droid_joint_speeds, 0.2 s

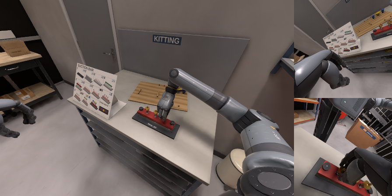R joints 41 61 -28 98 111 -102 -82, 500 -247 954, 0 -1 -100, -57 82 -1, 20, tips 16 29 123, 25 66 124, 6 66 124, -13 40 66. L joints 75 126 -60 142 105 -51 25, 450 301 1128, 0 0 -100, -96 29 0, 32, tips 17 -22 124, 26 -71 124, 6 -71 124, -13 -40 67. Torso joints 646. Base. Head -17 38. Camera 133 -24 1413, 75 -23 -62, -29 -96 0

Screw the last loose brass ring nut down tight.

[-0.70, 0.58, 0.37, 0.74, -0.12, 1.39, 1.58, 0.96, 0.008, 0.037, -0.015, 0.000, -0.024, -0.003, 0.000, -0.016, -0.006, 0.000, 0.000, 0.000, 0.00, 0.01, -0.01, -0.01, 0.02, 0.00, -0.02, 0.67, 0.000, 0.000, 0.000, 0.000, 0.000, 0.000, 0.000, 0.000, 0.000, 0.000, 0.000, 0.000, -0.003, 0.000, 0.000, 0.00, 0.00, 0.00]
